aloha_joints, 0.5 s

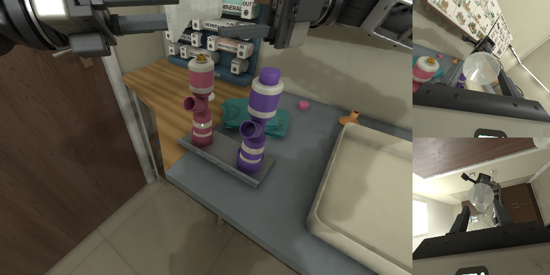R joints 94 69 -80 105 -5 54 -163, 411 -131 347, 1 100 -1, 0 -1 -100, 52. L joints 80 40 -62 109 136 -31 -12, 410 -45 347, 1 -100 0, -87 -1 50, 75. Torso joints 375. Base. Head -15 43. Camera 120 -21 394, 71 -19 -68, -26 -97 0
[1.395, 0.700, -1.082, 1.911, 2.370, -0.546, -0.205, 0.68, 1.642, 1.200, -1.392, 1.839, -0.090, 0.935, -2.847, 0.47, 0.375, 0.000, 0.000, 0.000, -0.260, 0.752]

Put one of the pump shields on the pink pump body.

[1.575, 0.862, -1.291, 2.050, 2.145, -0.463, 0.074, 0.59, 1.753, 1.266, -1.427, 1.686, -0.453, 1.120, -2.638, 0.53, 0.375, 0.000, 0.000, 0.000, -0.260, 0.752]
